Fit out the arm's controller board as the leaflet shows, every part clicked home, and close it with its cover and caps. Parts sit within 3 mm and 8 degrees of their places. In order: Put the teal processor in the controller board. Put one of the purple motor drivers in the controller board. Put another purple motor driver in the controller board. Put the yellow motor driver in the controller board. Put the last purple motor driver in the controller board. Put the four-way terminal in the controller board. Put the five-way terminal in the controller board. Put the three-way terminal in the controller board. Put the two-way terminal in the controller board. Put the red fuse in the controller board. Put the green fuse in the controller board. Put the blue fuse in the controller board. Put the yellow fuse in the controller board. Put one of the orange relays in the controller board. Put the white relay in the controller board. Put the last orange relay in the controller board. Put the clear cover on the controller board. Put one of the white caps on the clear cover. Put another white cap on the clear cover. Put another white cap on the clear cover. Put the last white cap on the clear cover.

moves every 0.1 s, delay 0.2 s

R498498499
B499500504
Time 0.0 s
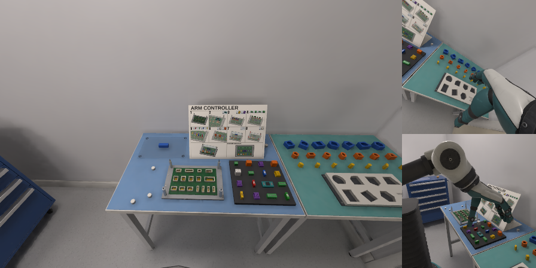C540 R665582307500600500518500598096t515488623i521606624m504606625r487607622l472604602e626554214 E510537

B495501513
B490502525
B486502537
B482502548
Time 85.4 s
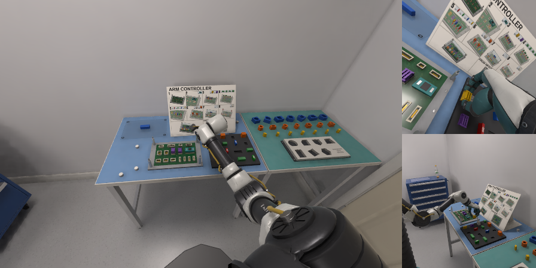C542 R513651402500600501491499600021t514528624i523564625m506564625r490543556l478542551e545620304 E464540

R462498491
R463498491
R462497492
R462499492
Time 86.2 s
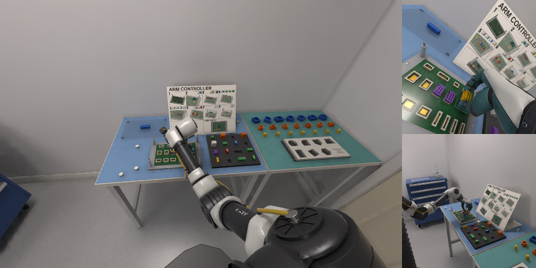C542 R483651397500600501491499600021t514528624i523564625m506564625r490543556l478542551e518621300 E464540

R463498493
R466499493
R471500493501499501500
R476501494
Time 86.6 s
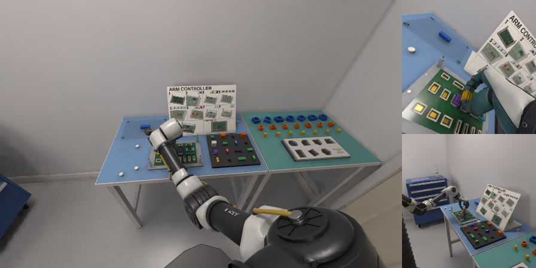C542 R468651395500600501491499600021t514528624i523564625m506564625r490543556l478542551e506618299 E464540

R484505495
R490509497
R496511498
R498509499
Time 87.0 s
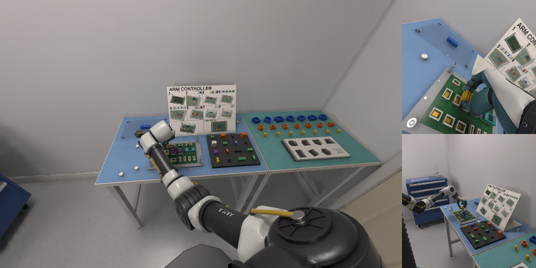C542 R459653393499600502490498599021t514528624i523564625m506564625r490543556l478542551e499615298 E464540

R500506499
R500503498
hold
hold
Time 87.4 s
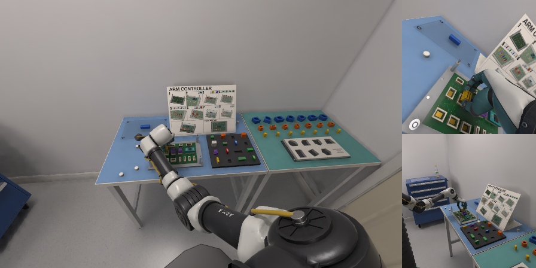C542 R458657393499600502490498599021t514528624i523564625m506564625r490543556l478542551e499615297 E464540

R500498499
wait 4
R500498499
hold
hold
R501499499500501500500
R501500498
R501502498500501500500
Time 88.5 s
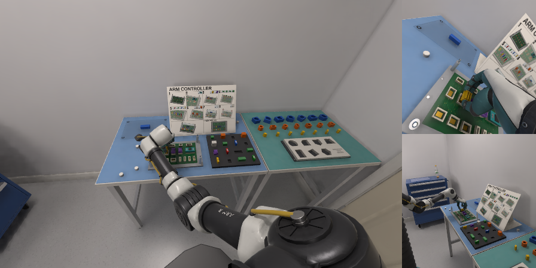C542 R458658393499600502490498599021t514528624i523564625m506564625r490543556l478542551e499615297 E464540

R501503498
hold
R500500499
R500499499
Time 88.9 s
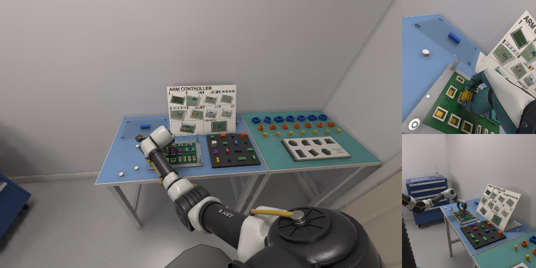C542 R459659393499600502491498600021t514528624i523564625m506564625r490543556l478542551e499615297 E464540

R500499499
R500499499
R500500499
R500500499
hold
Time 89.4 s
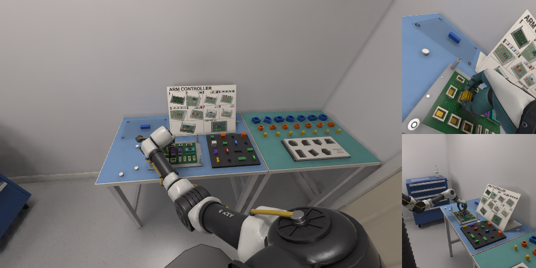C542 R459660393499600502491498600021t514528624i523564625m506564625r490543556l478542551e499616297 E464540

R500501499
hold
R500498499
hold
hold
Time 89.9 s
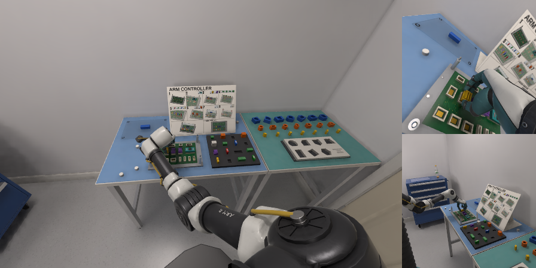C542 R459660393499600502491498600021t514528624i523563625m506564625r490543556l478542551e499615298 E464540

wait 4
R500499499
R500500498
hold
R500501499
hold
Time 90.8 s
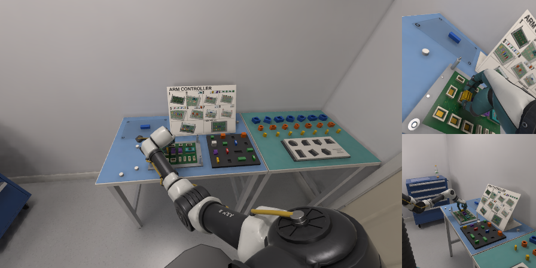C542 R459660393499600502491498600021t514528624i523564625m506564625r490543556l478542551e500616297 E464540

hold
R500501499500501500500
hold
hold
hold
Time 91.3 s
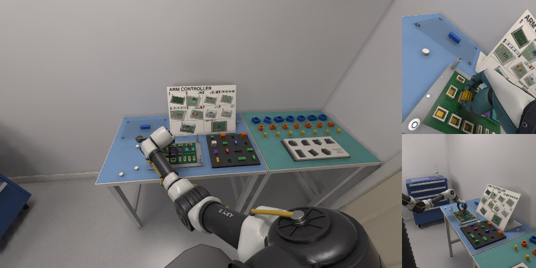C542 R459660393499600502492498600021t514528624i523563625m506564625r490543556l478542551e499615298 E464540

hold
R500502498t504531488i498485494m499485493
R500504497
R500506497
R500506498
R500506498
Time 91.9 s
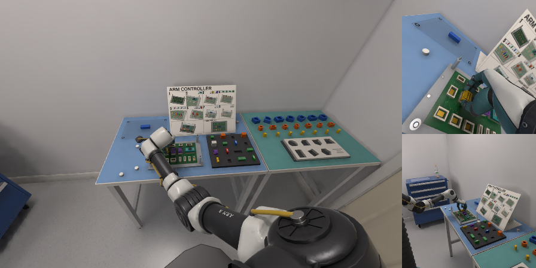C542 R459660393499600502492498600021t515527624i523563625m505563625r490543556l478542551e499616297 E464540

R500507498
R500508498
hold
R501506498
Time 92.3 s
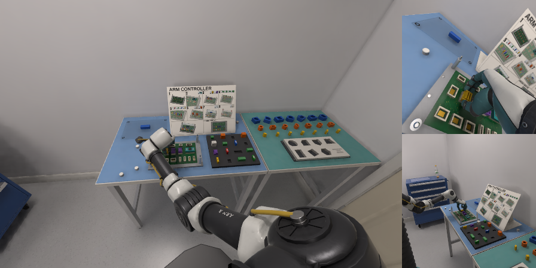C542 R458661393499600502492498600021t515527624i523563625m505563624r490543556l478542551e499616298 E464540

R501507498
R500508498
R500508498
R500509498
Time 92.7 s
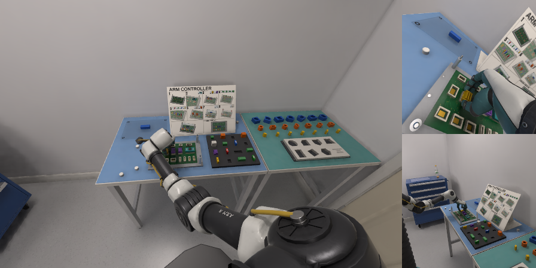C542 R458662394499600502492497600021t515527624i523563625m505563624r490543556l478542551e499616298 E464540

hold
hold
R501510498t503532488m500487495
hold
Rt504533487m500486494
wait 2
R500507498
R501504498
R500502498
R500499498
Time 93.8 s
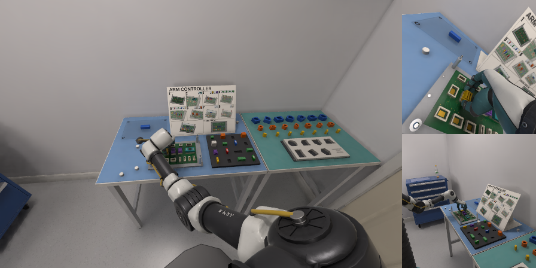C542 R458662394499600502492498600021t515527624i523563625m506563624r490543556l478542551e499615298 E464540

R500497498
R500496498
hold
hold
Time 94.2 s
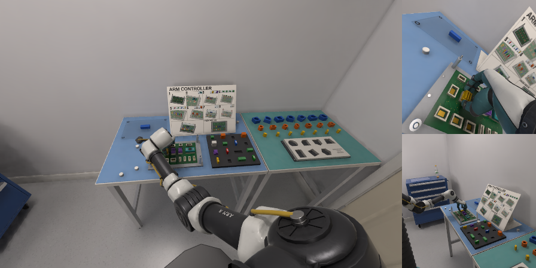C542 R459661393499600501492499600021t515527624i523563625m506563625r490543556l478542551e499616297 E464540

hold
Rt501517495i499492498m500492497
Rt500499500i500499500m500499500
Rt500498500i500502500m500502500
Rt500496500i500504500m500504500
Rt500493500i500507500m500507500r500499502l500499501
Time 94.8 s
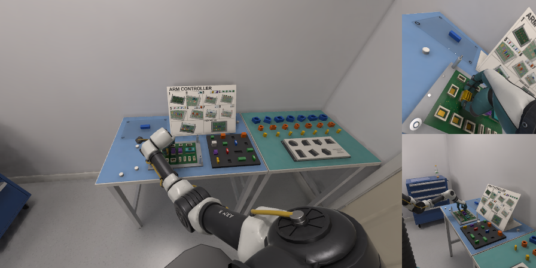C542 R459661392499600502492498600024t515526624i523565625m506565625r490543556l478542551e500616296 E464540

Rt500494500i500507500m500507500r500500504l500498505
Rt500497500i500504500r500499504l500499504
Rl500499503
Rt500501500r500497504l501499504
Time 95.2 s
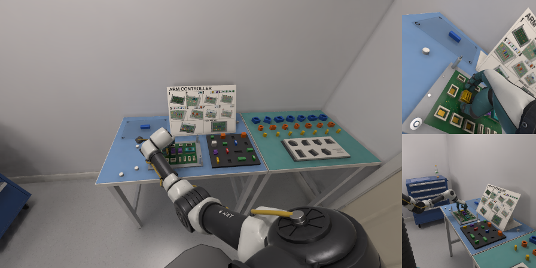C542 R459661393499600502492498600037t515520624i523572625m506572625r490543559l478540554e499616297 E464540

Rr500498505l501499504
Rl501500504
hold
Rr500500501
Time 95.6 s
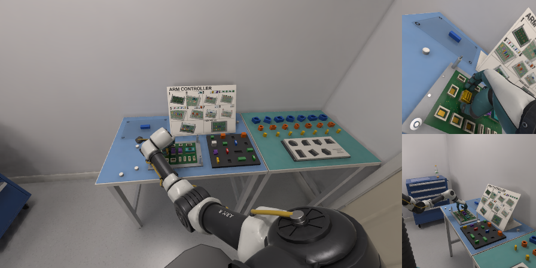C542 R459661393499600502492498600038t515521624i523573625m506573625r490540564l479539558e499616297 E464540

Ri500501500
R500496499
R500492499
R500487498
R500483498
R503479499
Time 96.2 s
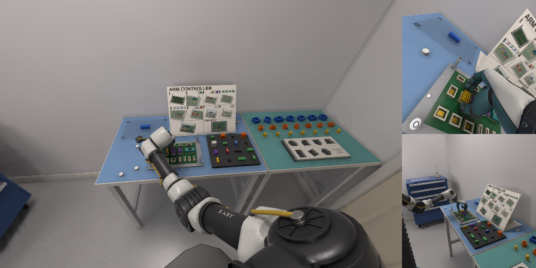C542 R459659393499600502492498600038t515521624i523574625m506573625r490540566l479539560e499616297 E464540

R507478500
R518484502
R528492502
R535496503500499499500
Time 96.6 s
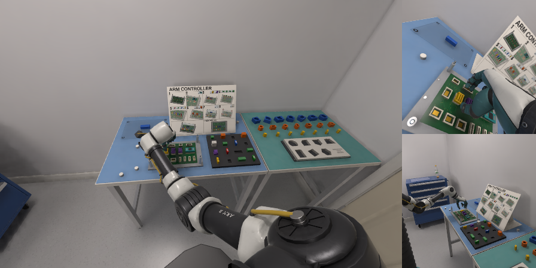C542 R461652393499600502492498600038t515521624i523574625m506573625r490540566l479539560e500616297 E464540

R537498502499499499500
R537498503
R536498503
R535498503
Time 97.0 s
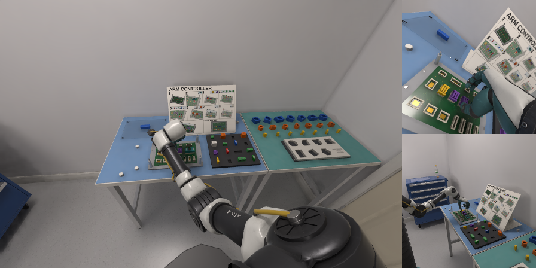C542 R475651394500600501491499600038t515521624i523574625m506573625r490540566l479539560e509620298 E464540

R536499503
R537499503499500500500
R537499502
R537497501
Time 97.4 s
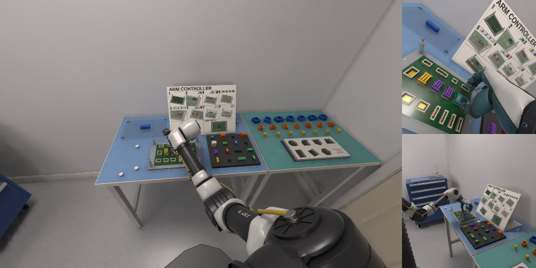C542 R490651396500600501491499600038t515521624i523574625m506573625r490540566l479539560e521623299 E464540

R537498500500499499500
R537498499
R538500497
R538500495
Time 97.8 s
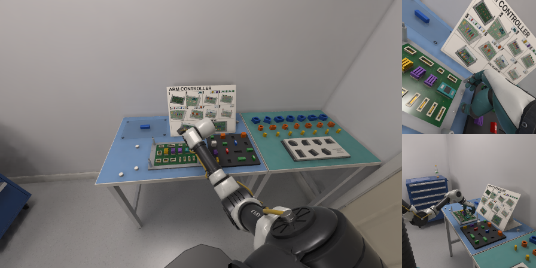C542 R505651396500600500490500600038t515521624i523574625m506573625r490540566l479539560e535623300 E464540

R537500495
R531502495
R524506496
R516509497
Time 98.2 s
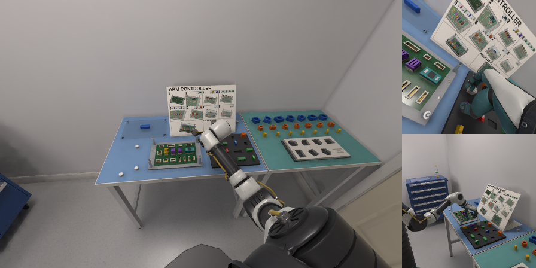C542 R520652395500600500490500600038t515521624i523574625m506573625r490540566l479539560e552622299 E464540

R510510498
R505508498
R502505498
R500502499
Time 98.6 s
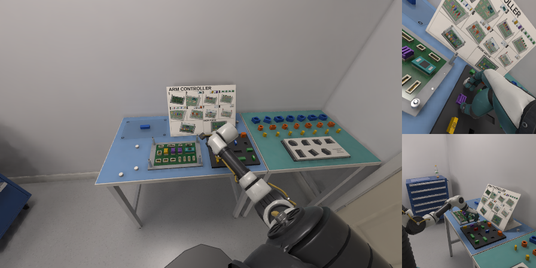C542 R526656394500600500490500600038t515521624i523574625m506573625r490540566l479539560e560621297 E464540

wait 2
R500498499
hold
R500499499
R501501498
R501504497500501500500
